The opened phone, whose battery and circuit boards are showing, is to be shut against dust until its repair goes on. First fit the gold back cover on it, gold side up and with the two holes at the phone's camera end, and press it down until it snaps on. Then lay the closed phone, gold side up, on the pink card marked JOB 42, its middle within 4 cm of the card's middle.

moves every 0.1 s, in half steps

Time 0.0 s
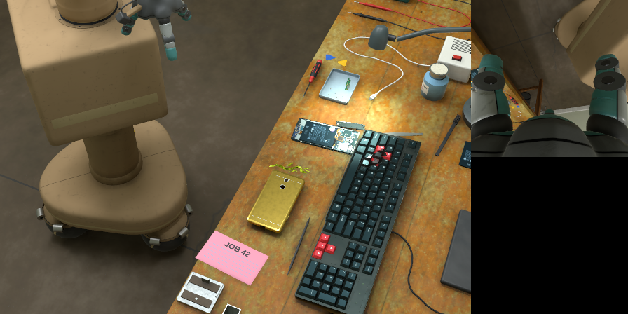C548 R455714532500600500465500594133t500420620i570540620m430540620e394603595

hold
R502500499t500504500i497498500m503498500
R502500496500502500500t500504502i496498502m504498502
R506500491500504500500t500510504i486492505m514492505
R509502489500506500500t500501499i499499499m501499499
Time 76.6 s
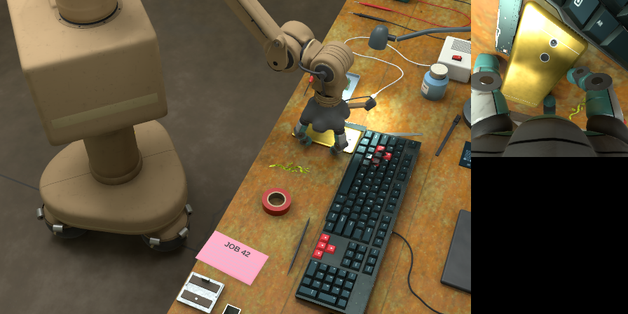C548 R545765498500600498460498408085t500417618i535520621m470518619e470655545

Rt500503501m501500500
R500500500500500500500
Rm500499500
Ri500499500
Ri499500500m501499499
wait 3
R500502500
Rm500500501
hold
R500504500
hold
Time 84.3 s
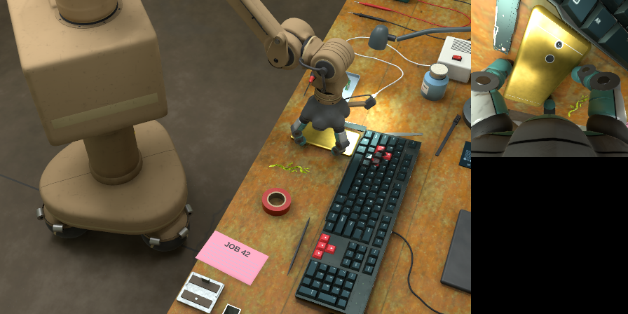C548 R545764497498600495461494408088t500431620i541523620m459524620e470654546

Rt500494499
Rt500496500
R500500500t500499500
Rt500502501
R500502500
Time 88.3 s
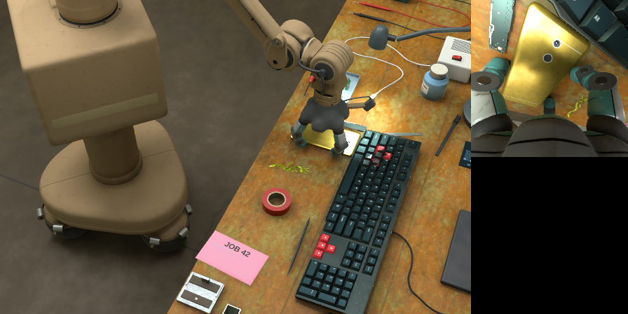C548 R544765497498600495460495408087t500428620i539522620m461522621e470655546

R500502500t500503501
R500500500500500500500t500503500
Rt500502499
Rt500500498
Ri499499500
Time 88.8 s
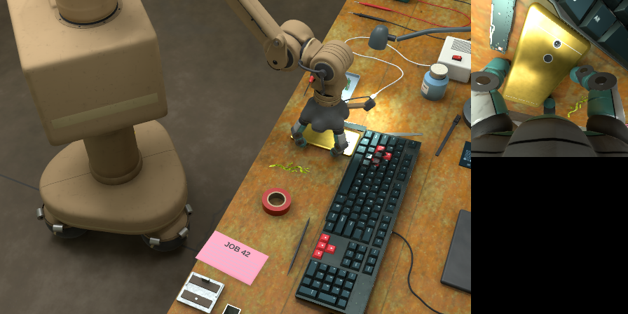C548 R545765497498600495460495408087t500428619i539522620m461522621e470655545

Rm501499501
hold
Rt500501501
Rt500502502i498499501m502499500
R500502500t500503503
Rt500504503
hold
Rt500503501m501499500
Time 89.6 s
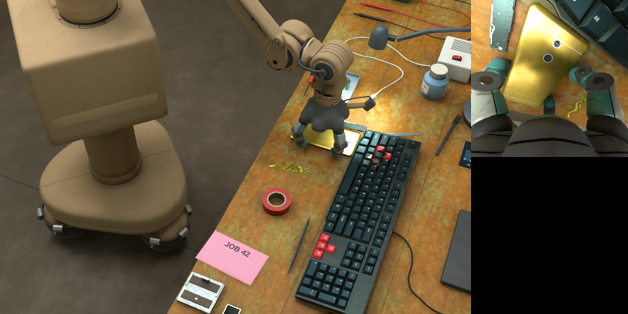C548 R545764497499600495460495408085t500429621i538522622m462522622e470655545

Rt500503500
Rt500499498
Rt500501499i500500499m500500499
Rt500501499i496498500m504498500
Rt500502499
Rt500504499
Rt500506500i497498500
Rt500507502i498498500m502499500
hold
R500504500
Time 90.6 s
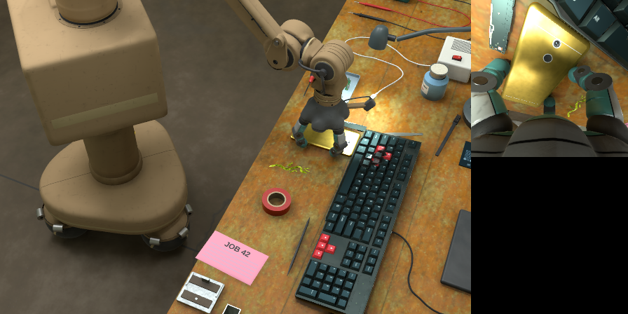C548 R545764497498600495460495408083t500430619i537521622m463522622e470655546

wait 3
R500502500
hold
R500500500
R498498501
R498496501
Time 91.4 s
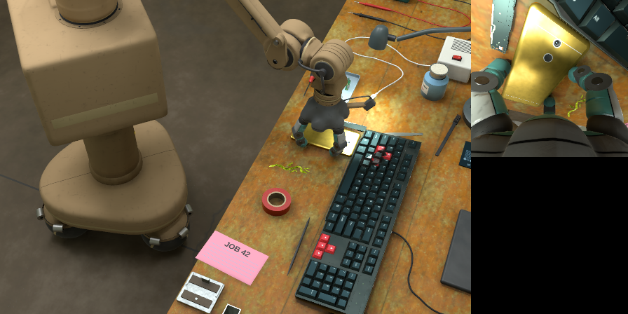C548 R544764497498600495460495408083t500430619i537521622m463521622e470654546

R497494499t500500501
hold
R497496499t500498501i498499500m502499500
Rt500499500
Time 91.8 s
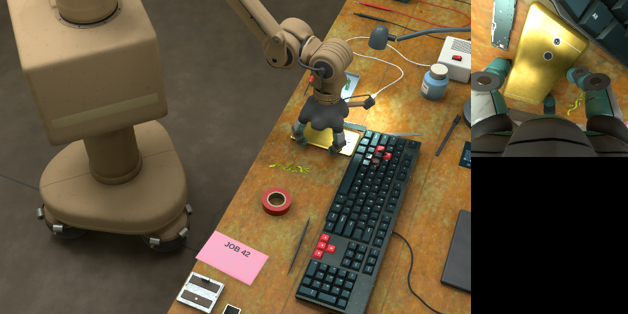C548 R544763497498600495460495408080t500429620i535520622m465520622e470654546

hold
Rt500501500
Rt500501500
Ri503502499m497502499
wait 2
Ri503502499m497502499
hold
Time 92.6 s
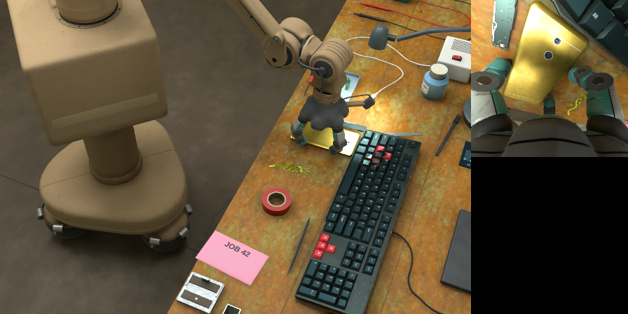C548 R544763497498600495460495408084t500430620i537522621m462522621e470654546

Ri503502499m497502499
hold
Ri503502499m497502499
Ri504502499m496502499
hold
Ri503502500
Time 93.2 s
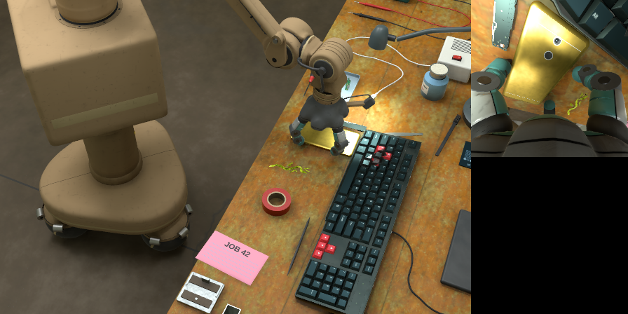C548 R544763497498600495460495408091t500430620i542524620m458524619e470654546

hold
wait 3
R503500501
R504500499498500501500
R504500499
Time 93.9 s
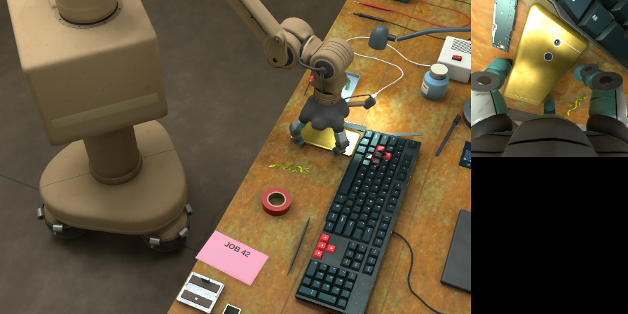C548 R545763497498600495461494408093t500430620i544525620m457525619e470654546

R504500499498500501500
R504500499t500500499
R503502501
hold
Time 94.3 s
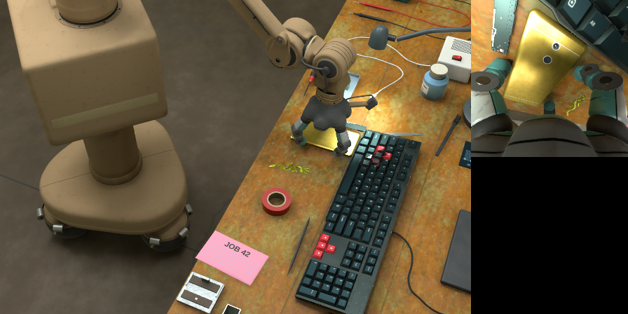C548 R545764497498600494461493408093t500430620i544525620m457525619e471655546

hold
R499500498
hold
R500502500
Rt500500501
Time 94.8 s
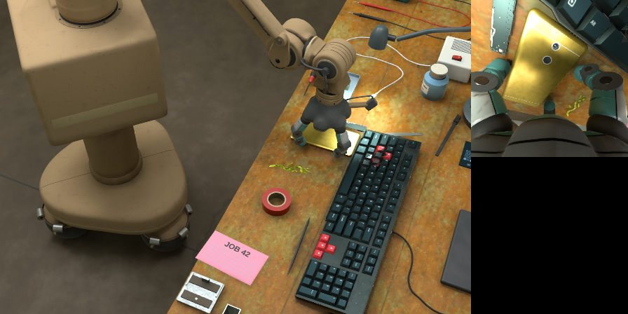C548 R545764497498600494461493408093t500430619i544525620m457525619e471655546

Rt500501501
Rt500501502
R498502501t500501501
Rt500501500
R500500500t500502499
Rt500501499
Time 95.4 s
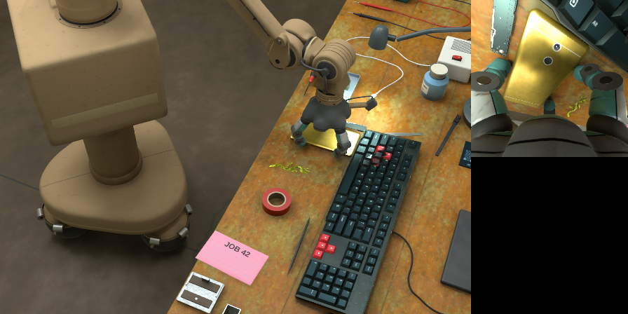C548 R545764497498600494460494408093t500430620i544525620m457525619e471655546

Rt500501498
hold
Rt500500499
Rt500499501
Rt500501501
R499498498t500508501i497498500m503498500
Rt500507501i496497500m504498500
